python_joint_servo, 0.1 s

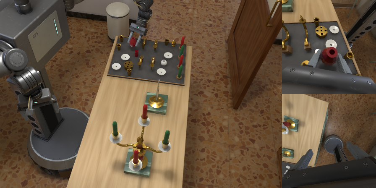R joints 153 53 -125 133 -80 37 -152, 360 -358 1240, 0 0 -100, -72 -70 0, 110. L joints 80 75 -118 78 -55 49 -3, 359 509 912, -8 -69 -72, -99 12 0, 50. Torso joints 826. Base. Camera 950 -783 2200, -23 57 -79, 91 41 4
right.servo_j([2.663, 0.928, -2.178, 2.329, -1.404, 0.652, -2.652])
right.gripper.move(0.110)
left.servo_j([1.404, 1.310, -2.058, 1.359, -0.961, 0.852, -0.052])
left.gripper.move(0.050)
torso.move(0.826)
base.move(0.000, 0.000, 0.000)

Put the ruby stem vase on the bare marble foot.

right.servo_j([2.663, 0.929, -2.178, 2.330, -1.405, 0.651, -2.652])
left.servo_j([1.434, 1.294, -1.977, 1.446, -0.963, 0.795, 0.095])
left.gripper.move(0.039)
base.move(0.000, 0.000, -0.001)
